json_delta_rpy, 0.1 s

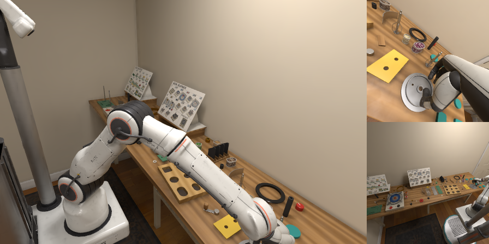R 529 -454 52, -1 0 -100, 100 -1 -1, 18, tips 24 38 155, 24 95 156, 9 62 105, -14 57 94, -31 55 85. Base. Camera 10 -669 748, 53 74 -41, 82 -57 5

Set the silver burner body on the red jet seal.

{"arm": {"position": {"x": -3.5, "y": 1.9, "z": -8.0}, "rotation": {"roll": 0.0, "pitch": 0.0, "yaw": -0.5}}}
